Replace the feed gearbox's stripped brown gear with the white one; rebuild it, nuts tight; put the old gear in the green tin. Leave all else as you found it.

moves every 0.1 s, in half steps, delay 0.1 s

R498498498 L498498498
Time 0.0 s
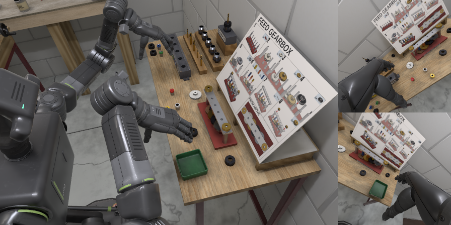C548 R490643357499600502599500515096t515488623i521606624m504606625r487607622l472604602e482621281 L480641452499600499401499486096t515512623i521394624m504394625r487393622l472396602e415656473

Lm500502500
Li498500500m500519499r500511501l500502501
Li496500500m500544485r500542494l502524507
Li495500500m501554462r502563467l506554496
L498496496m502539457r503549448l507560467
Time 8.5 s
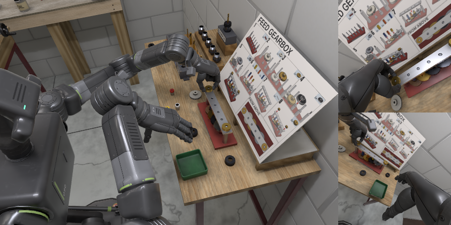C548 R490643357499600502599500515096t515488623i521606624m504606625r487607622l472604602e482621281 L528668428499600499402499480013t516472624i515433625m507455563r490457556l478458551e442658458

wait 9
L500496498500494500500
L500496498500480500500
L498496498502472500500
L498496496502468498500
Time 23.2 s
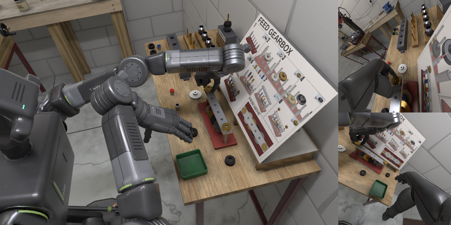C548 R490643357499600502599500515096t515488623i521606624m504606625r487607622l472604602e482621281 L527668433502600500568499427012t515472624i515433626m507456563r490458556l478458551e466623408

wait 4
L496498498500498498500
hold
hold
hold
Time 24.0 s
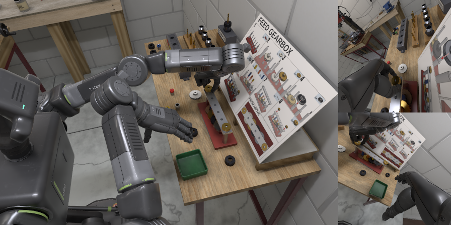C548 R490643357499600502599500515096t515488623i521606624m504606625r487607622l472604602e482621281 L527668433502600500569498428012t515472624i515433626m507456563r490458556l478458551e465623409

hold
hold
hold
hold
L496498498500498500500
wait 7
L494498498500498498500
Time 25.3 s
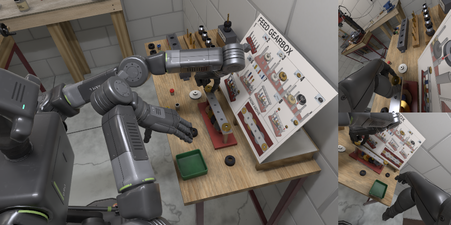C548 R490643357499600502599500515096t515488623i521606624m504606625r487607622l472604602e482621281 L527668433502600500570499428012t515472624i515433626m507456563r490458556l478458551e466623409

hold
hold
R498498498
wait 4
L496496498500504502500t501493498i501507498
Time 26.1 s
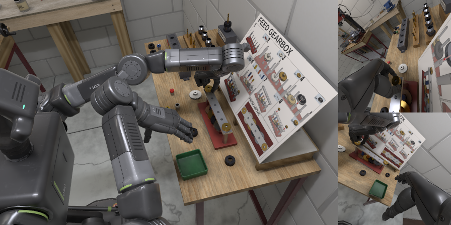C548 R490643357499600502599500515096t515488623i521606624m504606625r487607622l472604602e482621281 L527668433503600500570498429013t515472624i516434626m507456563r490458556l478458551e465622409

L496496496500506504500t500499500i500501500
L496496496500510502500t500501500i500499500
L498496498500514500500t499501500i500499500
L498496498500524500500t499502500i500499500e488476525
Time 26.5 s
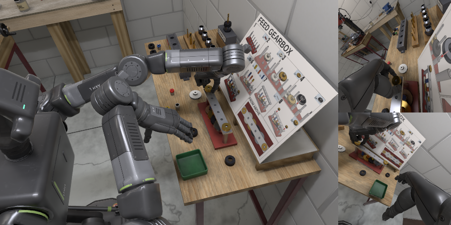C548 R490643357499600502599501515096t515488623i521606624m504606625r487607622l472604602e482621281 L527668432501600500567499426014t515473624i515432626m507456563r490458556l478458551e465622409

L498498498500534500500t500503500i500498500e481474542
L498498500500548500500t500505500i500495500m500501503r500501502l500501502e475470558
Re502504500 L498498500500562500500m500501506r500501504l500501503e467470567
L496498498500572500500i500498499m499500507l501502506e461470569
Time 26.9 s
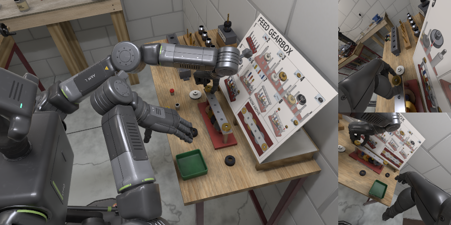C548 R490642357499600502599500515096t515488623i521606624m504606625r487607622l472604602e481620280 L528667432501600500546500411019t515477624i515429626m507456564r490458557l478458551e460615418

L498500498498578500500m499500506r500501506l500501503e455470568
L498494498498582498500m500500505e454480574
L496498498500584500500r500500504l500500502e454498578
L498496500500584500500m500500502r500500502e454502574
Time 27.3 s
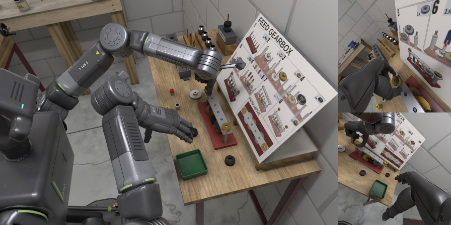C548 R490643357499600502599501515096t515488623i521606624m504606625r487607622l472604602e482621281 L529668431500600499491499400022t515479624i515427625m506457572r491460563l478460556e451609433

L498496498500584498500r500500502e451502568
L498496498500584498500l500500502e451510566
L498498498500584500500e453522564
L498496498498584500500l501501502e456526558
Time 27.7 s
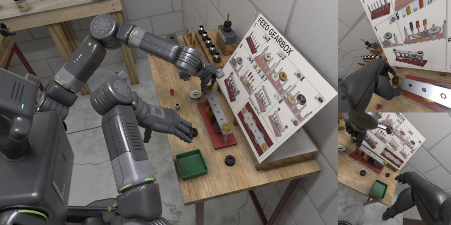C548 R490643357499600502599501515096t515488623i521606624m504606625r487607622l472604602e482621281 L529668430500600499434500425022t515479624i515427625m506457574r491460566l478460558e440610448

L498500498498584500500e462532551
L498498500498584500500e469536545
L498496500500582500500
L498498500500582500500
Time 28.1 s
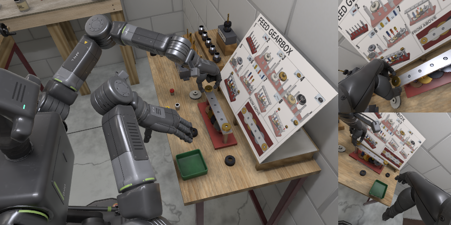C548 R490643357499600502599500515096t515488623i521606624m504606625r487607622l472604602e482621281 L528667429499600499403499478022t515479624i515427625m506457574r491460566l479461560e431616459

L500500500498582500500
L500500500498576500500
L498498500500566500500
L498498498500556500500e519520492
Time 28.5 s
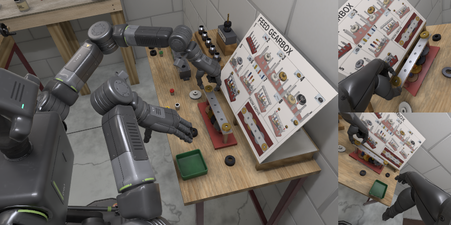C548 R490643357499600502599500515096t515488623i521606624m504606625r487607622l472604602e482621281 L527667428498600500406499535022t515479624i515427625m506457574r491460566l479461560e431625463

L498498498500544498500
L498498498500530500500
L498498496500518500500
L498498496500508500500
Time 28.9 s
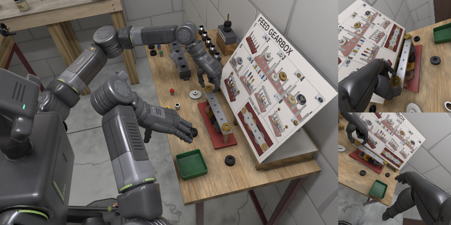C548 R490643357499600502599500515096t515488623i521606624m504606625r487607622l472604602e482621281 L527667428499600500423499564022t515479624i515427625m506457574r491460566l479461560e434629461

hold
hold
Lt500496500i499503500
hold
Lt501496500i500503500
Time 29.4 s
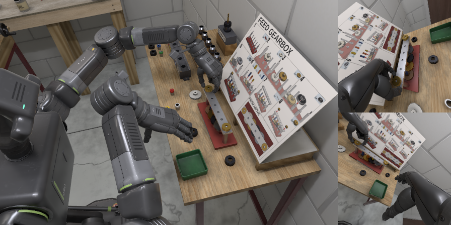C548 R490643357499600502599500515096t515488623i521606624m504606625r487607622l472604602e482621281 L527667428499600500426499567022t515479624i515427625m506457574r491460566l479461560e435629461

Lt500496500i500504500
L496496498t500499500
Lt500502500i500504500
Li500504500
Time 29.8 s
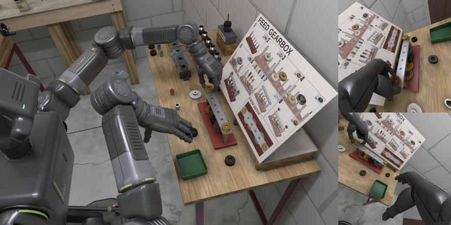C548 R490643357499600502599500515096t515488623i521606624m504606625r487607622l472604602e482621281 L527668428499600500425499567016t515475624i515431625m506457574r491460566l479461560e435629461

Lt501496499i501503499
Lt501488498i501509498m500500498r499500498l500500498
L498498498t501481495i502516495m500500497r500500497l500500497
Lt501481495i502518495m500500497r500500497l501500497
Lt502481495i503518494m500500497r500500497l501499497
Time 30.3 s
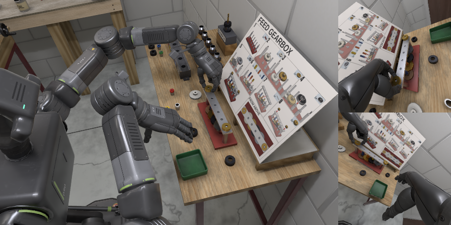C548 R490643357499600502599501515096t515488623i521606624m504606625r487607622l472604602e482621281 L526667428499600500425499567013t515473624i515434625m506457572r490460564l479461558e435629461

Lm500500497r500500497
Lm500500497r500500497l500500498
Lm500500497r500500497l500500498
hold
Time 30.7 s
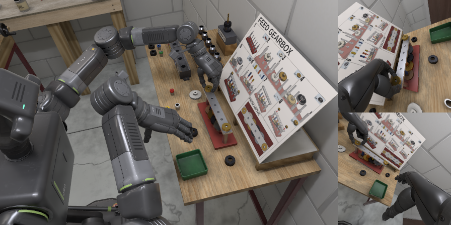C548 R490643357499600502599500515096t515488623i521606624m504606625r487607622l472604602e482621281 L526667428499600500425499567012t515472624i516434625m506457568r490460561l479460555e435629461

Lm500500497r500499497l500499498
L498498498500496500500
L498498498500492500500
L498498498500482500500m500499498r499499499l500499499
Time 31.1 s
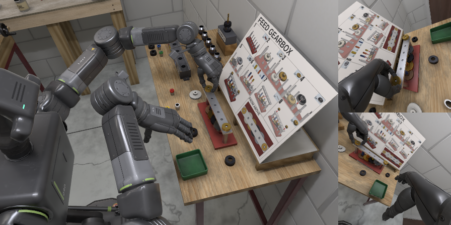C548 R490643357499600502599500515096t515488623i521606624m504606625r487607622l472604602e482621281 L526667428499600500424499565012t515472624i516434625m506456564r491459557l479460552e435629461

L498498498500470500500
L498498496502456500500t502487497i501512497m500499499r500499499l500499499
L498498496502442500500t502492498i500507498r500499499e480470504
L498498498500434500500e480462500
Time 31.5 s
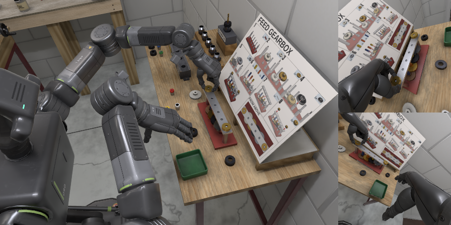C548 R490643357499600502599501515096t515488623i521606624m504606625r487607622l472604602e482621281 L527668428498600500410499543013t515473624i516434625m506455563r490458556l478458551e432627463

L498498498500430500500t502490498i501509498r500499499
L498498496500426500500i501510498
L498498498500426500500t503489497i502511497
L500498498500426500500t503487497i502514497e520464468
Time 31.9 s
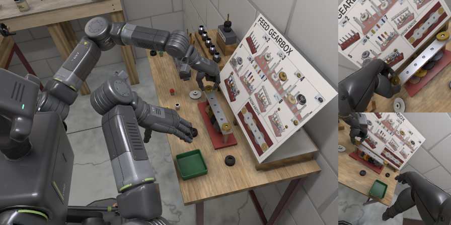C548 R490643357499600502599500515096t515488623i521606624m504606625r487607622l472604602e482621281 L528667429499600499400499499013t514472624i515433625m506455563r490457556l478458551e429619461

L498498498500424500500t503485496i502515496e527462460
L498498496500426500500t502483495i502517495e532468453
L498498496500426500500t503482494i503518494e538474449
L500498498502426500500
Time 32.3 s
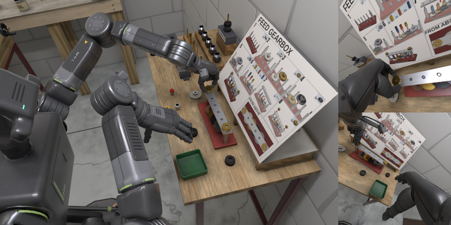C548 R490643357499600502599501515096t515488623i521606624m504606625r487607622l472604602e482621281 L529668430500600498419499442012t515472624i515434625m506455563r490457556l478458551e434612454

L500496498502426500500e548496448
L498498496500426500500e552512450
L500498496500430500500
L500498496500440500500
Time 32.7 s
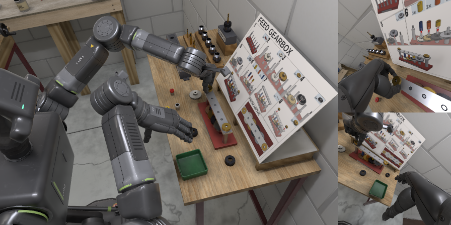C548 R490643357499600502599500515096t515488623i521606624m504606625r487607622l472604602e482621281 L529667431501600499455499411012t515472624i517435625m506455563r490457556l478458551e444611443

L498498496500452500500
L498498496498464500500
L498498496498476502500
L498496496500486502500
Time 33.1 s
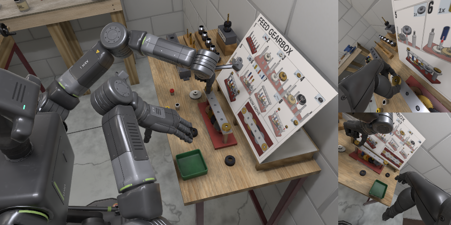C548 R490643357499600502599500515096t515488623i521606624m504606625r487607622l472604602e482621281 L528667432501600499493499400012t514472624i517434625m506455563r490457556l478458551e451612436

hold
Lt505482495
hold
hold
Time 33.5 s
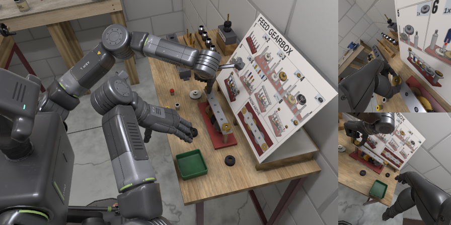C548 R490643357499600502599500515096t515488623i521606624m504606625r487607622l472604602e482621281 L528667432500600499497499400012t515472624i517434625m506455563r490457556l478458551e452613434

L500498498t502491498i500509498
Lt499500500i500501500
Lt499501500i500499500
Lt500501500i501499500
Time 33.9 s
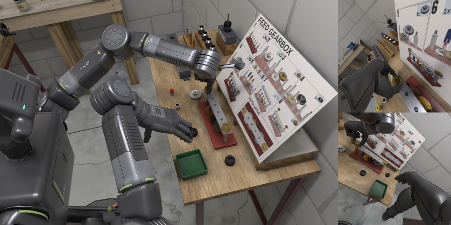C548 R490643357499600502599500515096t515488623i521606624m504606625r487607622l472604602e482621281 L529667432500600499497499400015t514473624i516432625m506455563r490457556l478458551e452613434

Lt501502500i501499500
Lt500503500i500498500
Lt500503500i500497500
Li500498500
Lt500502500i499499500m500501505r500501504l500502504
Lt501502500i499499500m500502507r500501503l500501503
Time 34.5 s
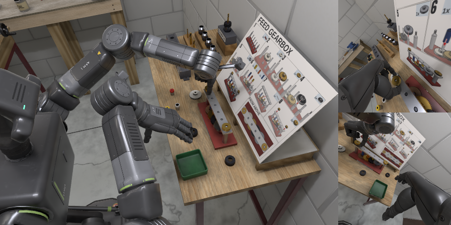C548 R490643357499600502599501515096t515488623i521606624m504606625r487607622l472604602e482621281 L529668431500600499497499400020t514477624i517429625m506455563r490457556l478458551e452613434

L498496498500504498500i499499500m500501507r500502506l501502505
L498496498500510498500m500500506r500501504l500500503
L498496498500522500500t500501500l500500503
L498496498500536500500m500500503r500500502l500500502e480490524
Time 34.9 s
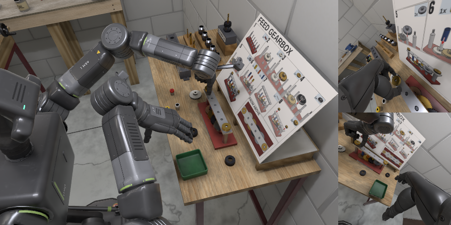C548 R490643357499600502599500515096t515488623i521606624m504606625r487607622l472604602e482621281 L529667431501600499493499400021t515478624i516428625m506457571r490459562l478460556e452613435

L498496500500552500500r500500502e469490539
L498496500500566500500r500500502l500500501e462496551
L498498500500576500500r500500502l500500501e456504558
L498498498500580500500l501501501e455512560
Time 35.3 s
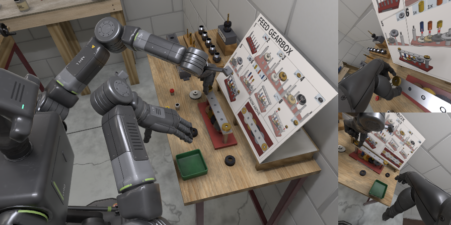C548 R490643357499600502599500515096t515488623i521606624m504606625r487607622l472604602e482621281 L529667431500600499452499412021t515479624i515428625m506457574r490459564l478460558e445611443

L498498498500582500500e455520560
L498494498498580498500e456524556
L496498498498580498500e462530549
L496498498500582500500
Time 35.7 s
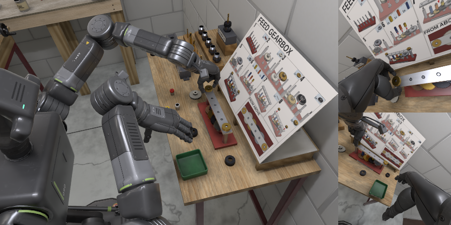C548 R490643357499600502599500515096t515488623i521606624m504606625r487607622l472604602e482621281 L529667429499600499414499449022t515479624i515428625m506457574r490460566l479461559e435614455

L498498498500582500500
L500496498498580500500
L498496498498578500500
L498498498500578498500e508530505
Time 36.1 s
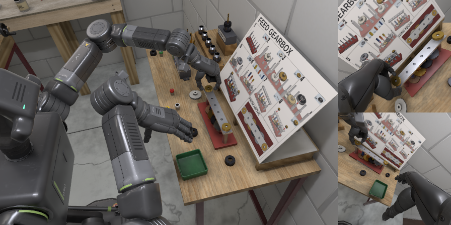C548 R490643357499600502599500515096t515488623i521606624m504606625r487607622l472604602e482621281 L528667428498600499400498506022t515479624i515428625m506457574r490460566l479461559e430622462

L498498498500572498500
L498496498500560500500
L498498498500546500500
L498498498500530500500
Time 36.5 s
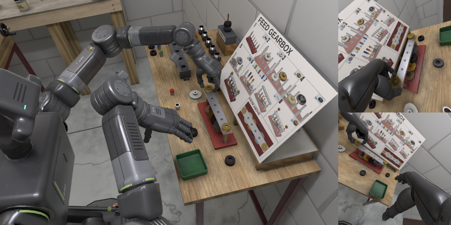C548 R490643357499600502599500515096t515488623i521606624m504606625r487607622l472604602e482622281 L527667428499600500419499558022t515479624i515428625m506457574r490460566l479461559e433628462

L498498498500518500500
hold
hold
L498496496
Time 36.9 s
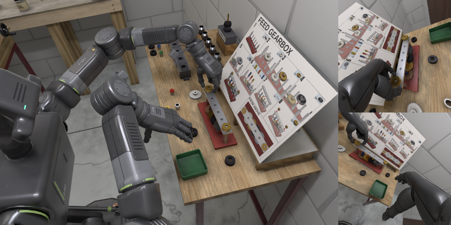C548 R490643357499600502599500515096t515488623i521606624m504606625r487607622l472604602e482621281 L526667428499600500426499567022t515479624i515428625m506457574r490460566l479461559e435630461

hold
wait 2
Lt500496500i500505500
L498496498500498500500
L498496498500492500500t500496500i500505500
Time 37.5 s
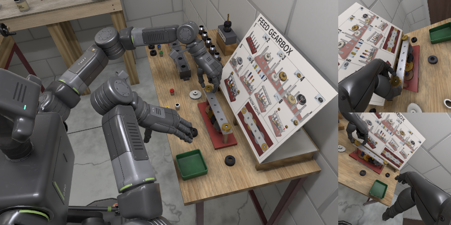C548 R490643357499600502599500515096t515488623i521606624m504606625r487607622l472604602e482621281 L526667428499600500426499567018t515477624i516430625m506457574r490460566l479461559e435630461

L498498498500486500500t500497500i500505500
L498498498500474500500t500497500i500505500
L498498496502460500500t500501500i500501499
L498496498502446500500t500495499i500506498m500499499e478472506
